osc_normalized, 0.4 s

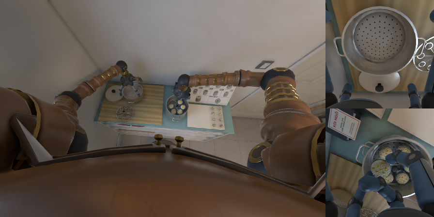R 574 -102 228, 17 -7 -98, -93 32 -19, 96, tips 0 -141 158, 30 0 179, 0 -26 113, -31 0 179. L 675 374 143, -1 0 -100, -67 -74 0, 195, tips 0 124 169, 123 0 170, 0 -124 170, -124 0 170. Base. Camera 97 7 1050, 39 4 -92, 10 -100 0

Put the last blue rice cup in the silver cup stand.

[-0.004, 0.097, -0.001, 0.002, 0.005, 0.461, 0.02, 0.000, 0.000, 0.000, 0.000, 0.000, 0.000, 0.000, 0.000, 0.000, 0.000, 0.000, 0.000, 0.000, 0.000, 0.000, 0.000, 0.000, 0.000, -0.99, 0.000, 0.000, 0.000, 0.000, 0.000, 0.000, 0.000, 0.000, 0.000, 0.000, 0.000, 0.000, 0.000, 0.000, 0.000]
